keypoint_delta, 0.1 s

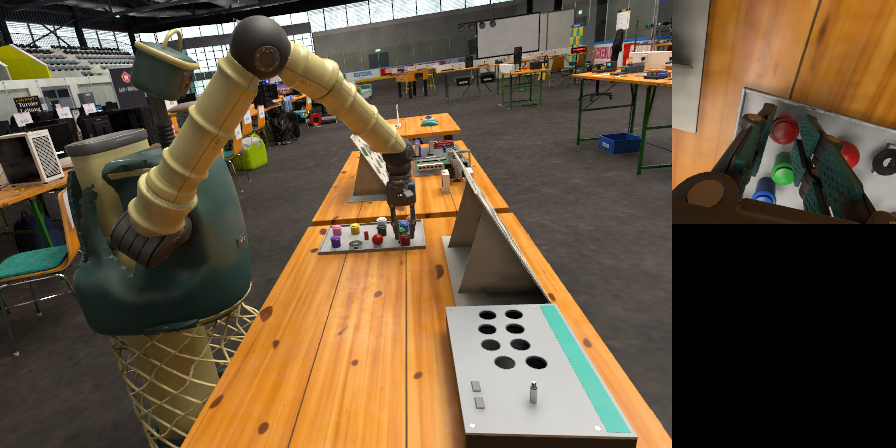R 141 464 1142, 0 100 -1, -99 0 16, 29. Base. Camera 515, -5 34 94, 99 13 0

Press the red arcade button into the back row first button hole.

R500500500 B500500500
